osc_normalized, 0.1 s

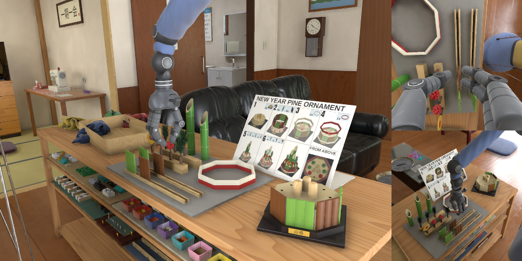R 649 -94 163, -1 0 -100, -99 15 1, 20, tips 0 -22 177, 15 21 178, -15 20 178. Camera -20 -967 476, 66 71 -25, 73 -69 -4

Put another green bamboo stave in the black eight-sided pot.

[-0.007, 0.170, -0.001, 0.000, 0.000, 0.025, 0.73, 0.000, 0.000, 0.000, 0.000, 0.000, 0.000, 0.000, 0.000, 0.000]
